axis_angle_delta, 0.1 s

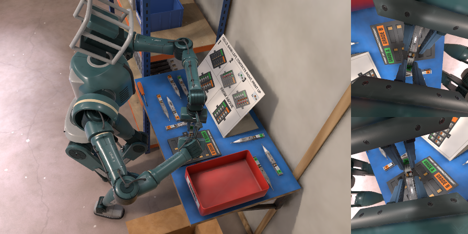R 430 -141 87, -3 71 -71, 100 4 0, 28. L 431 -96 107, 0 0 -100, -100 -4 0, 16. Base. Camera 364 -1040 1378, -1 62 -79, 99 8 6

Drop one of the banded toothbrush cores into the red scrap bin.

right position: 0.0 0.2 0.0; rotation: 0.97 0.24 0.00 1.1; gripper: 3.5
left position: 0.0 0.0 0.0; rotation: -0.59 0.64 -0.50 0.1; gripper: 0.9
